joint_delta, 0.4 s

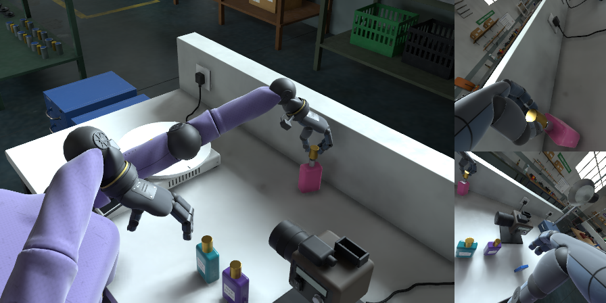R joints 157 8 -80 89 -75 102 -97, 414 21 312, 0 0 -100, 100 0 0, 83, tips 17 -11 104, 26 92 107, 7 92 107. L joints 124 33 -83 13 85 -71 -20, 729 535 153, 2 8 -100, -100 -5 -3, 17, tips 17 -21 105, 26 -54 106, 7 -54 106. Torso joints 177. Camera 597 -576 910, -9 81 -58, 99 10 0

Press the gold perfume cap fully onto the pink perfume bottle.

R500500500499500500500500 L497521492543501502523485t506471489i500519490m500510496
